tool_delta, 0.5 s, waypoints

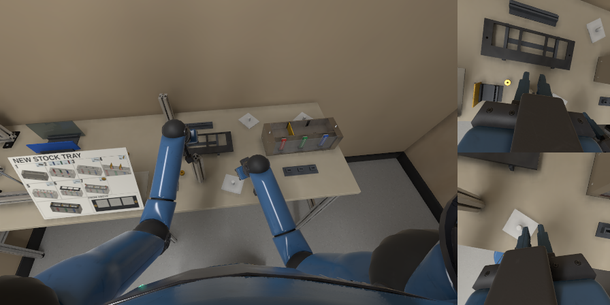R 66 797 431, -13 91 40, 90 -6 44, 18. L -160 715 529, 5 89 46, 99 -10 9, 20. Base. Camera 908, 0 83 55, 100 0 0

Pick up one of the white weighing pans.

R500501500500500500500 L500501500500500500500 B490558499
